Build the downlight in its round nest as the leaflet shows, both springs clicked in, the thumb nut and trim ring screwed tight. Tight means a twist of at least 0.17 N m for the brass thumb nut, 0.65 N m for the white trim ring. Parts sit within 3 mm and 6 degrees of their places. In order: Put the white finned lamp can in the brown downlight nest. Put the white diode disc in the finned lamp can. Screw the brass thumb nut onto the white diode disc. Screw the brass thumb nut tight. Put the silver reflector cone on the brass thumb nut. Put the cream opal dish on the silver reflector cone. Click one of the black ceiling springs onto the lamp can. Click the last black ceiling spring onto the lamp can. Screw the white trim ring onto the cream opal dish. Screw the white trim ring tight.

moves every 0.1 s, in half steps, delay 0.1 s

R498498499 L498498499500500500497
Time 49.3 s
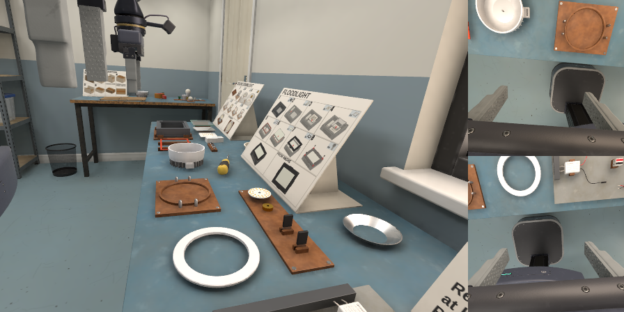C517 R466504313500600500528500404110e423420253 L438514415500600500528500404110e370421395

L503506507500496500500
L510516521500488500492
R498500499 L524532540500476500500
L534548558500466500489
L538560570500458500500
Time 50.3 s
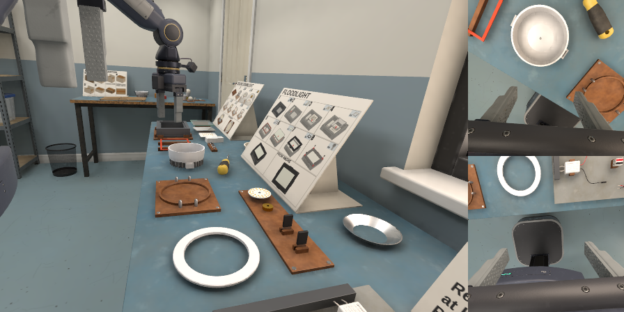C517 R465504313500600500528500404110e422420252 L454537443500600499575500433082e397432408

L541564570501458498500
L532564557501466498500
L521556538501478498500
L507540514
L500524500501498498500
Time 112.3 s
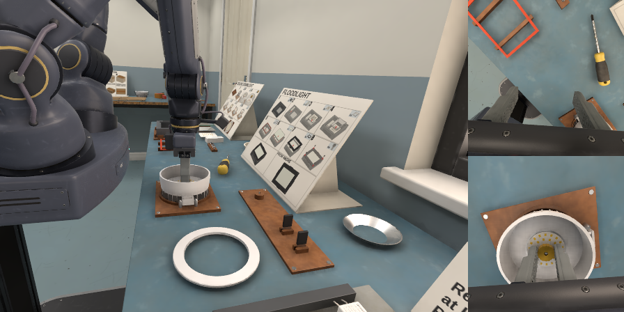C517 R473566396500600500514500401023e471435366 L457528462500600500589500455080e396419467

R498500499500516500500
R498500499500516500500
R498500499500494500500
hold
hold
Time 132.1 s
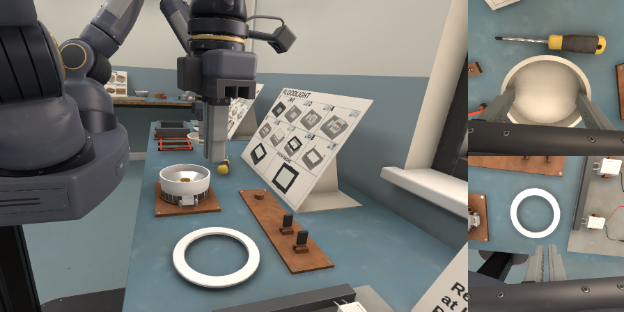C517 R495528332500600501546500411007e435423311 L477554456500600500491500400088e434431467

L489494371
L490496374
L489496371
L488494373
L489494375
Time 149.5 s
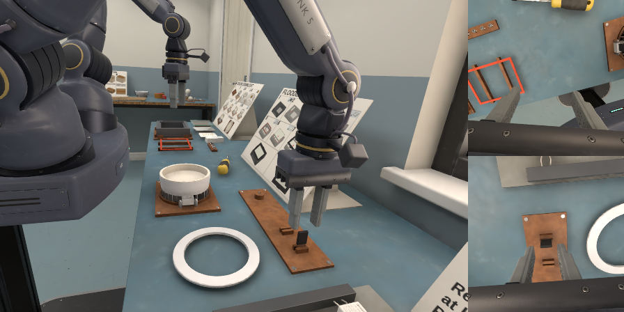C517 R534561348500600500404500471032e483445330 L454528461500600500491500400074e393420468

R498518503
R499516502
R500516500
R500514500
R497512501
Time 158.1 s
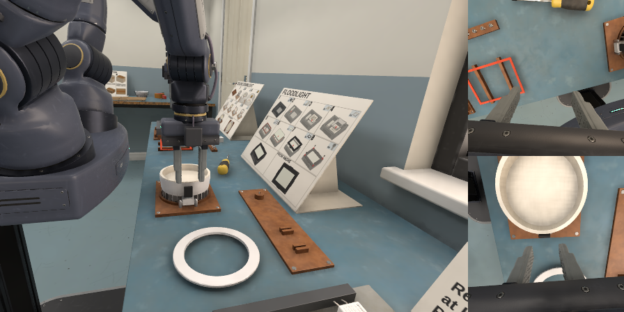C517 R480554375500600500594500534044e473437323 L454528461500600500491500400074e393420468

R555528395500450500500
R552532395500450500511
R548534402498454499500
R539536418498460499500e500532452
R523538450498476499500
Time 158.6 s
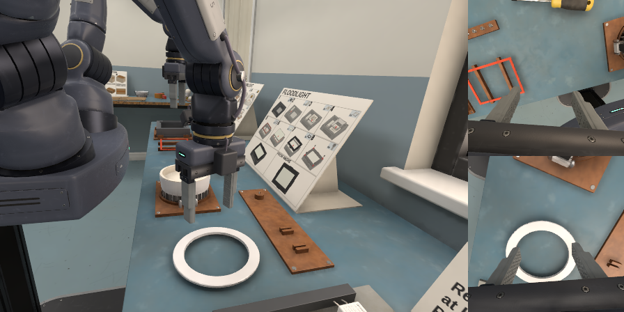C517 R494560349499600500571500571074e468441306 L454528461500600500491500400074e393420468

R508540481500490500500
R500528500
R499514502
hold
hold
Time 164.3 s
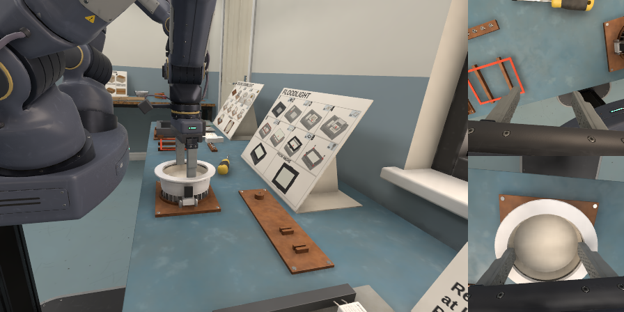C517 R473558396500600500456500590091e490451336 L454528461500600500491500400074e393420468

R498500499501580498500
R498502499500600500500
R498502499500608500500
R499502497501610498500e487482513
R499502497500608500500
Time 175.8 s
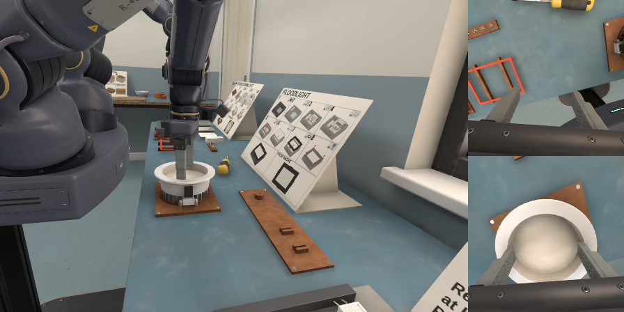C517 R473559396500600500500500400091e493456335 L454528461500600500491500400074e393420468

hold
R498500499500504500500
R498500499500510500500
R498500499500514500500
R497500501500518500500
R497500501500516500500
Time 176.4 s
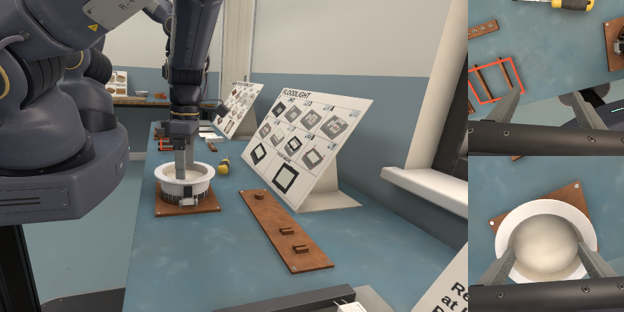C517 R473559396500600500497500400091e493456335 L454528461500600500491500400074e393420468

hold
hold
R498500499500512500490
R498500499500512500490
R498500499500512500490
R498500499500510500494
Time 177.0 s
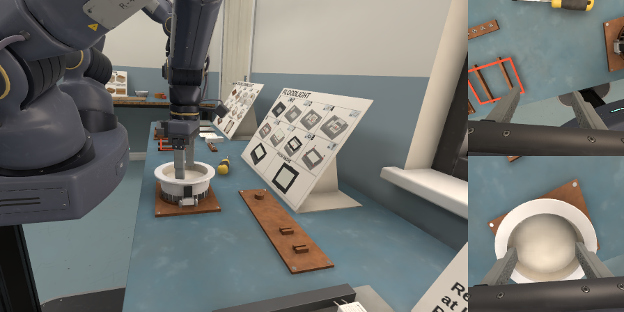C517 R473559396500600500493500400081e492455335 L454528461500600500491500400074e393420468

hold
hold
hold
hold
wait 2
R499478502
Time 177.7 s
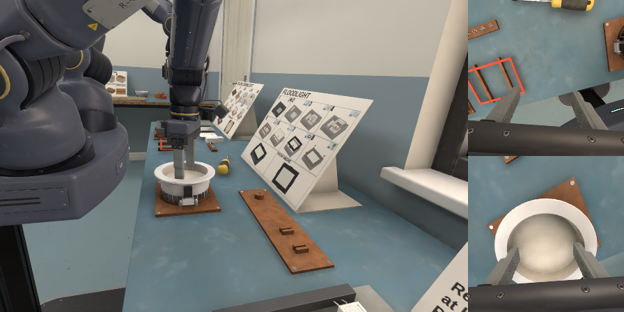C517 R473559396500600500490500401078e492455335 L454528461500600500491500400074e393420468

R498454499500500500505
R500438493
R503432481502500501514e464466453
R511432457e452464428
R517440434500500500515e433460416
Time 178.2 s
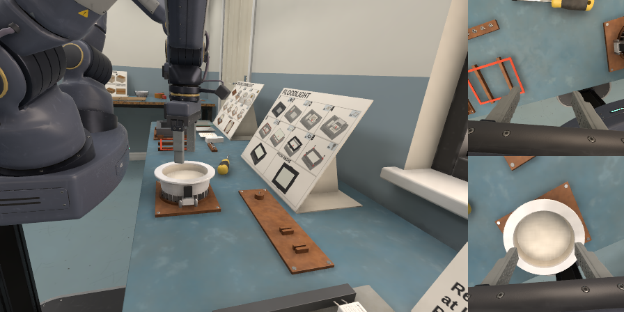C517 R473546395500600500490500401089e486448328 L454528461500600500491500400074e394419468

R521446421e418460413
R523454414499500502506e411464420
R519466431e425472443
R512476453e444480468
R505486477e473490487
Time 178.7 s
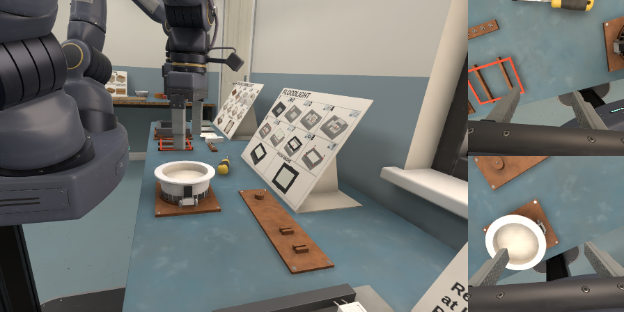C517 R479533375500600501490501401110e465438307 L454528461500600500491500400074e394420468

hold
hold
R498500499
hold
hold
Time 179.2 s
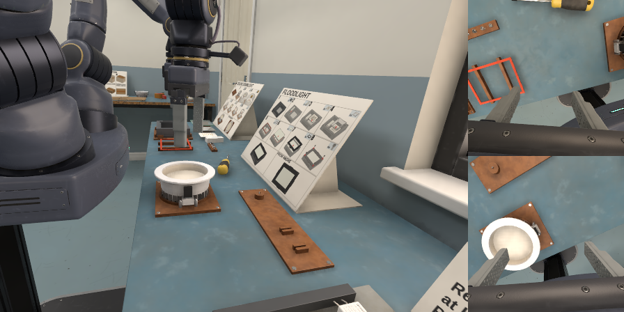C517 R480531372499600500490500401110e461436306 L454528461500600500491500400074e394420468

hold
hold
hold
hold
hold
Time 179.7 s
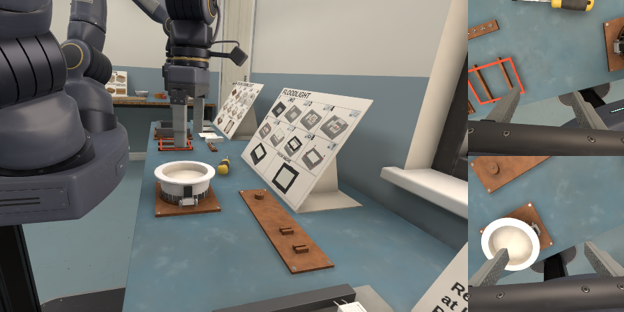C517 R480531372499600500490500401110e461436306 L454528461500600500491500400074e394420468

hold
hold
hold
hold
hold
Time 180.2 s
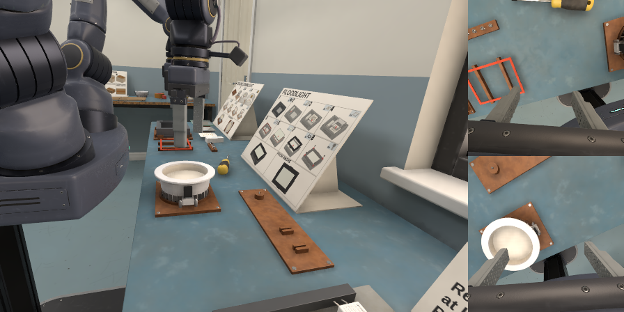C517 R480531372499600500490500401110e461436306 L454528461500600500491500400074e394420468

done
